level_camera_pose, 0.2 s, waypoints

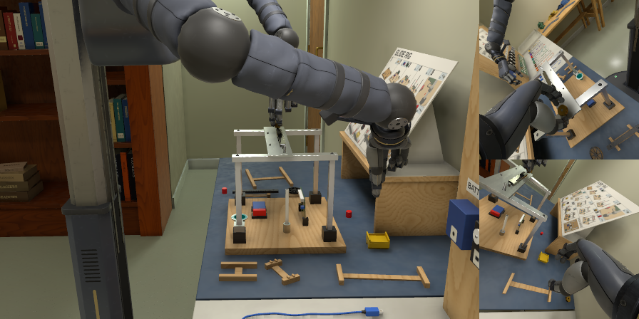R 262 328 856, 4 99 13, 29 -14 95, 44, tips 15 18 124, 24 76 125, 6 76 125, -10 40 66, -21 39 60. L 94 279 1223, 0 100 1, 15 -1 99, 31, tips 14 -23 125, 24 -70 125, 7 -70 125, -10 -40 66, -21 -39 60. Base. Camera 1362, -1 30 95, 100 2 0
R565582464504599513529486595044t500500500i500500500m500500500r500500500l500500500 L524570556500600501515499599031t500500500i500500500m500500500r500500500l500500500 B500500500

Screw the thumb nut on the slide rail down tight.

R566582464504599513529486595044 L524570555500600500494500600031r500500499
